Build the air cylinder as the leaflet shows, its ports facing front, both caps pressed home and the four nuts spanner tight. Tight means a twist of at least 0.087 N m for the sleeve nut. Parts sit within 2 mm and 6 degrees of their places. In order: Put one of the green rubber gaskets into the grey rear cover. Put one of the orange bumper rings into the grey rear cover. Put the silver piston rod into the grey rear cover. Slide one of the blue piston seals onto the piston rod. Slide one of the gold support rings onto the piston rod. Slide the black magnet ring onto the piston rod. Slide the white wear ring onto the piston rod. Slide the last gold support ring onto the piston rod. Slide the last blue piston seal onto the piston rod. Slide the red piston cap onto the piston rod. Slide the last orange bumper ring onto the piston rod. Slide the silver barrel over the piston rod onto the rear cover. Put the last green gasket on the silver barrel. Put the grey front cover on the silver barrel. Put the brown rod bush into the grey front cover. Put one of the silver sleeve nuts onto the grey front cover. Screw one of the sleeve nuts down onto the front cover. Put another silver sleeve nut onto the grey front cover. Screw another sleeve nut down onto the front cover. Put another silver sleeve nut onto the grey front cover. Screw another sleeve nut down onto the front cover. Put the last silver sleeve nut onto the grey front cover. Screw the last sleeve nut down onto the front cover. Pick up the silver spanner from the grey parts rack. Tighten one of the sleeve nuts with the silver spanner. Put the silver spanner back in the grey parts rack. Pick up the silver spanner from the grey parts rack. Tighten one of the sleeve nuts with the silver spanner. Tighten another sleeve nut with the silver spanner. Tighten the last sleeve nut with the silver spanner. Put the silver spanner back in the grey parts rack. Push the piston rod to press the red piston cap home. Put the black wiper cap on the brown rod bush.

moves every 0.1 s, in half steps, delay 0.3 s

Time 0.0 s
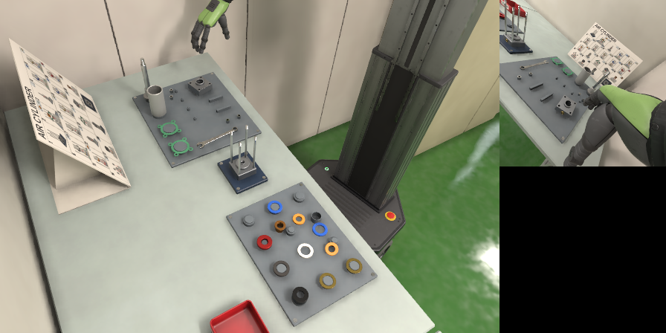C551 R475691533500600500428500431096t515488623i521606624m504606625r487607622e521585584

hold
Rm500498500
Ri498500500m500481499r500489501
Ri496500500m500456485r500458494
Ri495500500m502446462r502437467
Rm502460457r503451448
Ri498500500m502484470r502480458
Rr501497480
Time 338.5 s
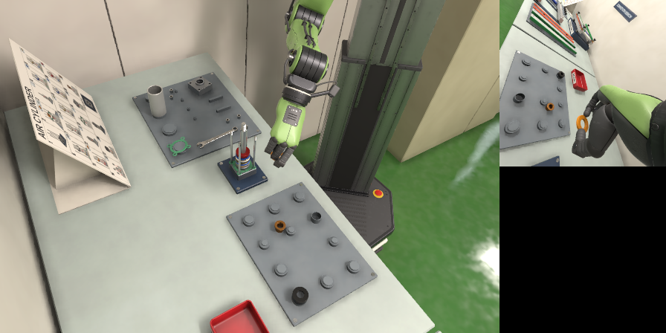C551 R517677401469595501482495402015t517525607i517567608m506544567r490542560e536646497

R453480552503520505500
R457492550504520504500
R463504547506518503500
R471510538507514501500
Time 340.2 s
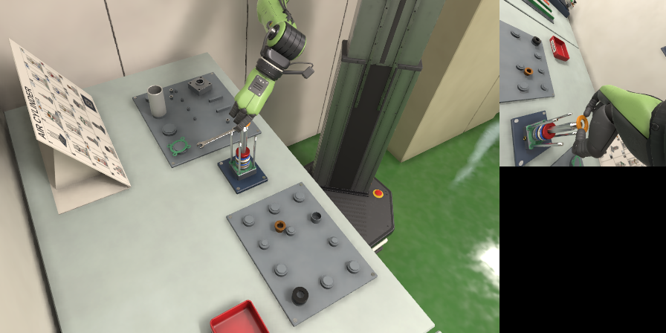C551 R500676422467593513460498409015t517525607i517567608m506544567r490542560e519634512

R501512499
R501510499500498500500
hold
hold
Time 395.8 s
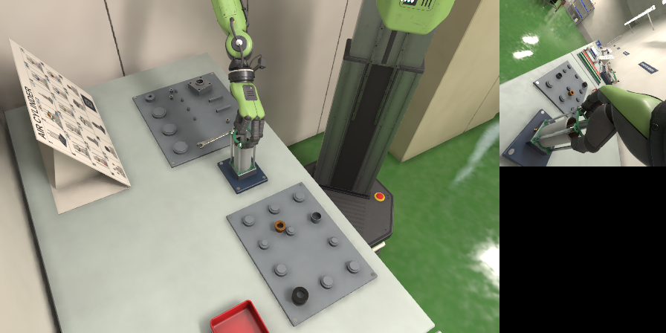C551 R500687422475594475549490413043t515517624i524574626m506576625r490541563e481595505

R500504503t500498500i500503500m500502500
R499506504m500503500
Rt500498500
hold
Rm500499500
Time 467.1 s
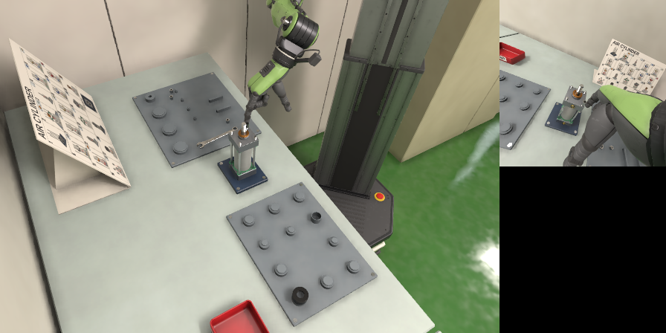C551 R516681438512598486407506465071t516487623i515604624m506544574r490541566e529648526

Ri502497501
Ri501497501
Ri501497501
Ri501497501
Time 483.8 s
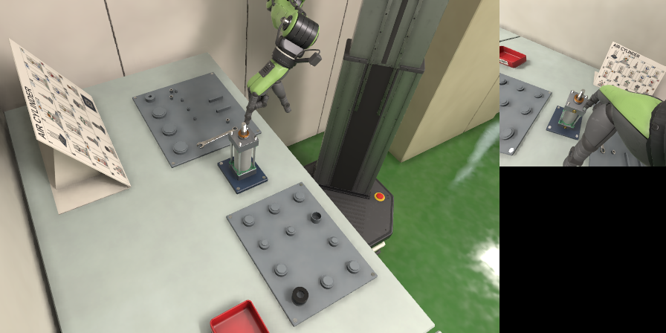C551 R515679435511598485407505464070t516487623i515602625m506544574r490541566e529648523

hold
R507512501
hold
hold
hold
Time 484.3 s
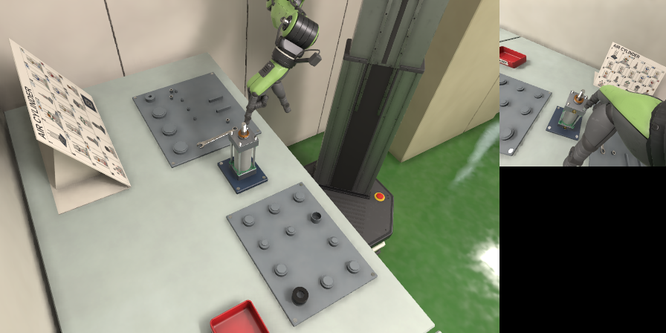C551 R515679435511598485407505464070t516487623i515601625m506544574r490541566e529648524

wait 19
R507508501
R507502501503502497500
R507498501
R509496502
R508500510501500499500
R505500512500500500500i500501500
R502504510i500511498
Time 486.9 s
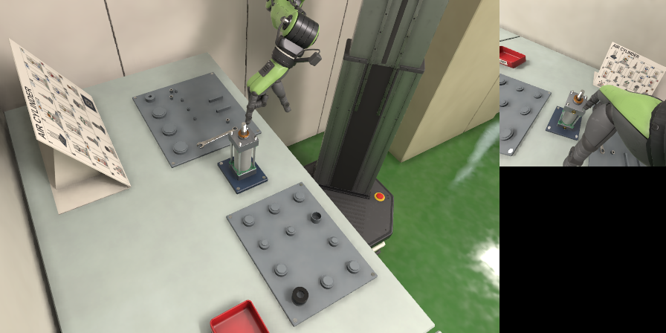C551 R515678435511598486407505465067t516487623i515595627m506544574r490541566e529648523

R502508504i500513497
R501508499501500499500
R504508496i500505498
hold
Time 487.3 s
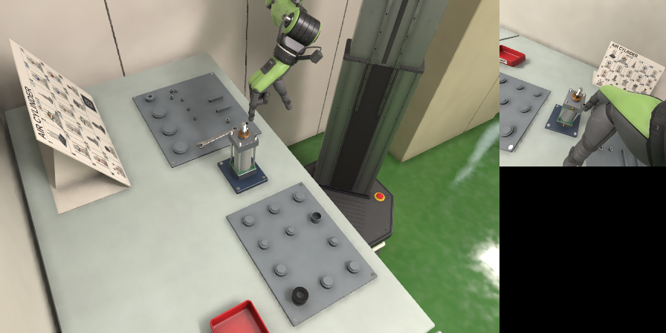C551 R516679437511598486407506465069t516488623i515599626m506544574r490541566e529647525

R504506496i501503499
R505506494500498497500i501504499
R507506493
R505506491i502504499
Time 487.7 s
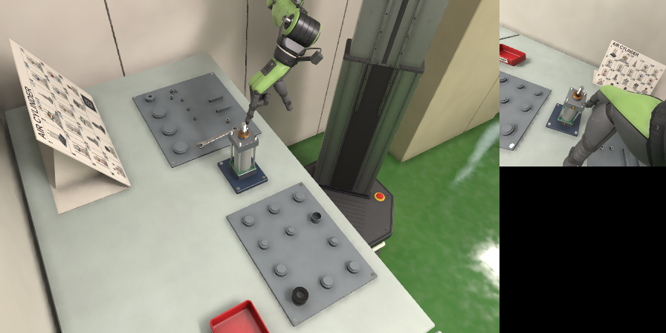C551 R516679437512598486407506465071t516488623i514603624m506544574r490541566e529648525

R504506490
R504506490
R504506493i501500500
R505504494i501499501
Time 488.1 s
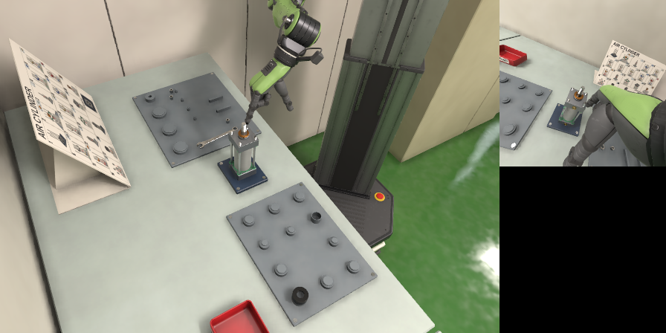C551 R517679436512598485407506464073t516487623i514607623m506544574r490541566e530649524

R505504494i501498501
R503504494
R501504493i501497501
R501504493i501497501
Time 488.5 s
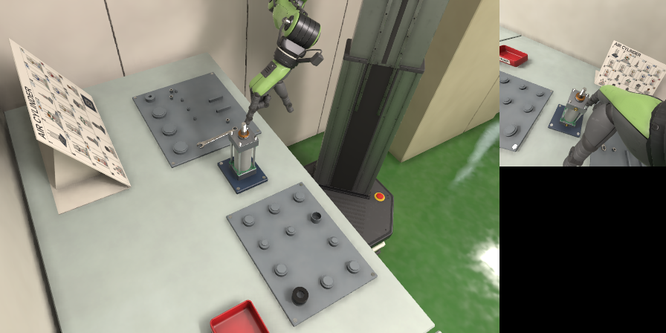C551 R517679435513598486407507464074t516487623i515609623m506544574r490541566e531649523

R500506494i501497501
R498506496
R498506496i501497501
R498506496
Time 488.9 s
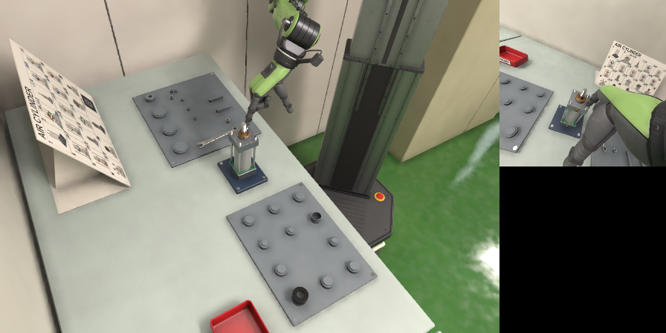C551 R517679434513598486407507464073t516487623i515607623m506544574r490541566e531650522

R497506497
R497506500503502500500
R497504503i499499500
R496504504i498499500
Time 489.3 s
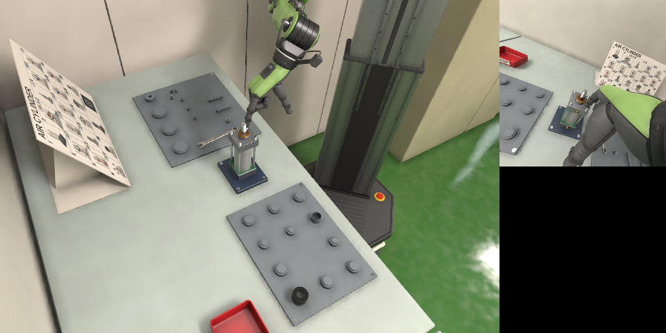C551 R516679433512598485407506464072t515487623i517605624m506544574r490541566e530649522

R497504506500500500500i497500500
R497504506i497498500
R497502506500502500500i497495501
R499502507i497494501
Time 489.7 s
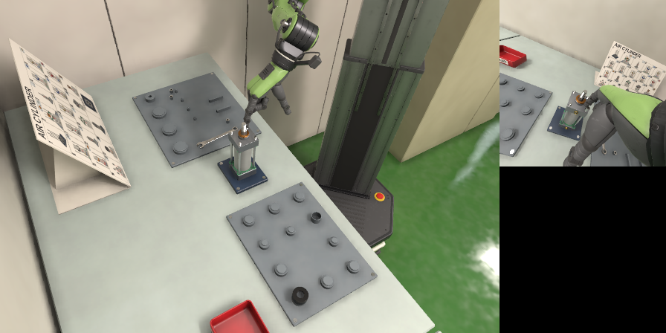C551 R515680434511598486407506465072t516487623i518605624m506544574r490541566e529649522

R499502510i496493502
Ri496491502
R502504510i496489503
R503504508i498488503
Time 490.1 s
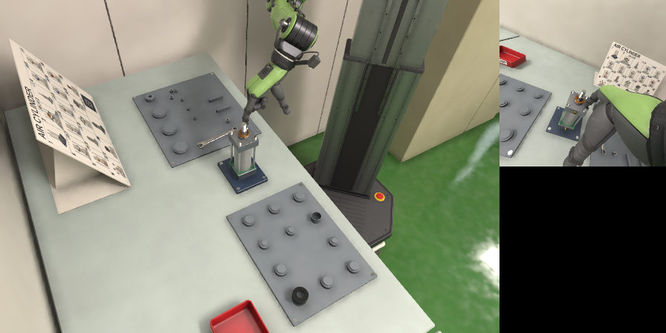C551 R514680434511598485407505465072t516487623i517606623m506544574r490541566e529648523

R506506505i500489503
R507504501i502490502
R508502500i502496501
R507500501i502501500
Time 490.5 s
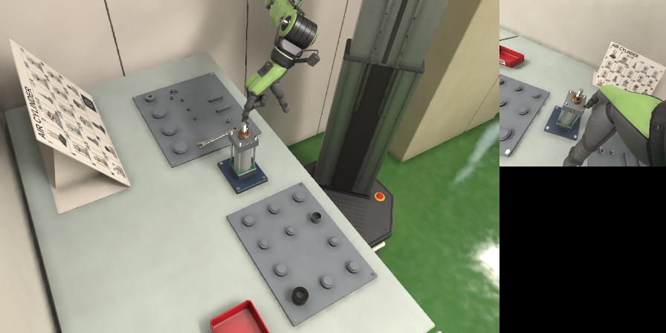C551 R514680436510598485406505465069t516487623i512598625m506544574r490541566e528647525

R506500503i502509498
Ri501512497
Ri501511497
Ri500512497
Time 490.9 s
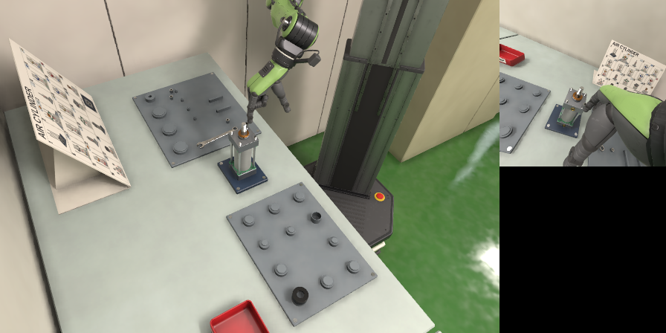C551 R515680437511598486406506465066t516488623i515593627m506544574r490541566e529648525

Ri500512496
Ri501513496
Ri502513495
R498498496
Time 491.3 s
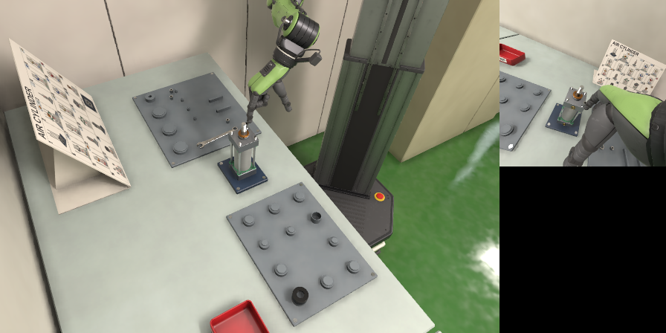C551 R516680437512598486406506465069t516488623i515599626m506544574r490541566e529648525

Ri503505498
Ri503500500
Ri502495502
Ri501492503
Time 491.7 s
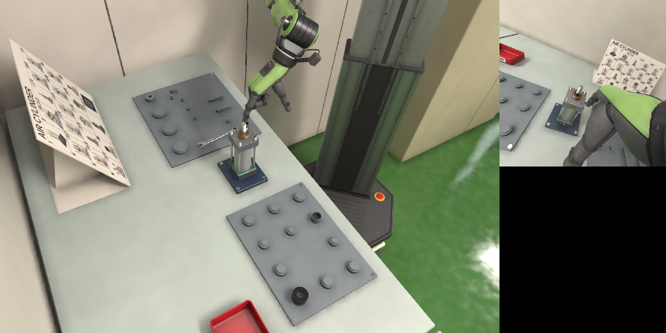C551 R516680437512598486406506466075t516488623i515611621m506544574r490541566e529648525

Ri501489504
Ri500487504
Ri500486504
Ri500487504
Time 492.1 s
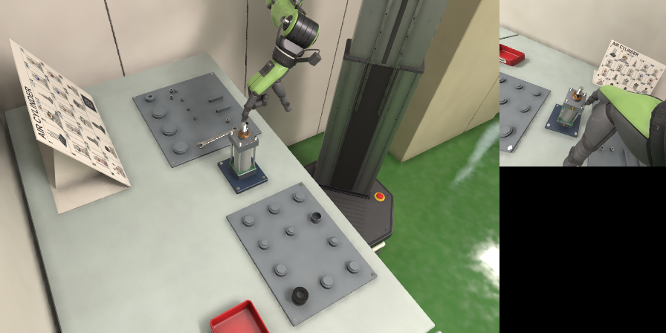C551 R515680437511598486406506465074t516487623i516610621m506544574r490541566e529648525

hold
R505504497501498499500
Ri503492502
Ri501505499
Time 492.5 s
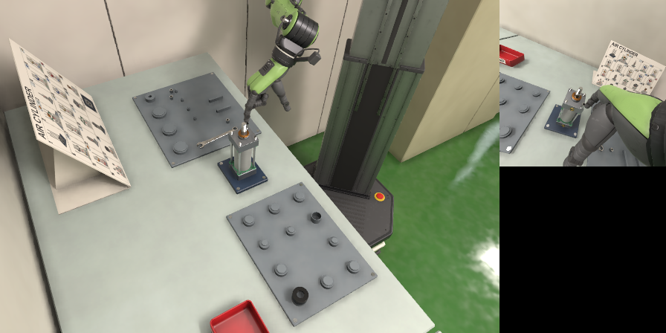C551 R515679437511598485406505465069t515487623i514600625m506544574r490541566e528647525

Ri499512497
Ri499512497
Ri499512497
Ri499512496
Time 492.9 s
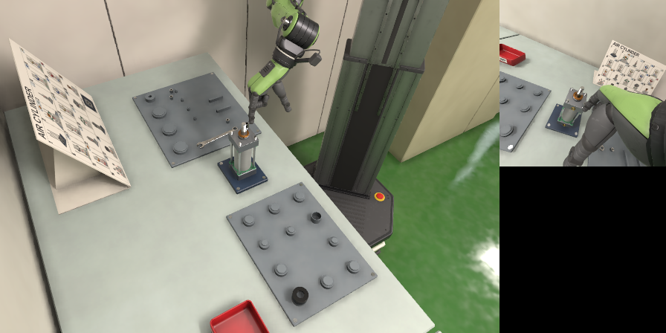C551 R516680436511598486407506465066t516488623i517593627m506544574r490541566e529648525

Ri499513495
R499500501i499514495
R504500504i499515494
R507500507500500497500i498516494
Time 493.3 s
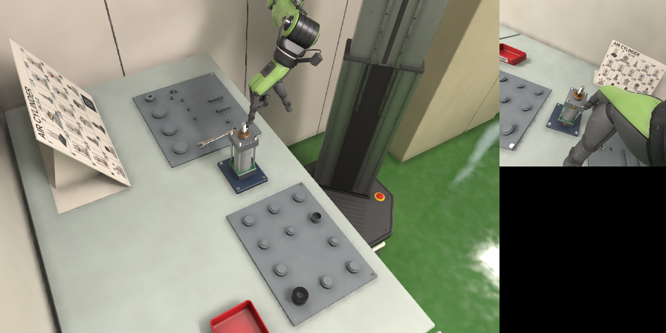C551 R516680437512598486407506465068t516488623i516598626m506544574r490541566e530648525

R505502510i498514494
R496502510500500500500i499512494
R485502508500502503500i499510495
R479502503499502504500i500498501
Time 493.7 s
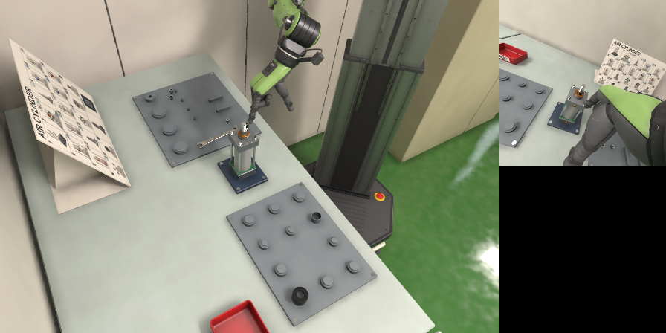C551 R518680438513598486407507464072t516488623i515605624m506544574r490541566e531648526

R480502495499502504500i501494502
R482502490i501494502
R485500484
R489500479501500501500i500499501
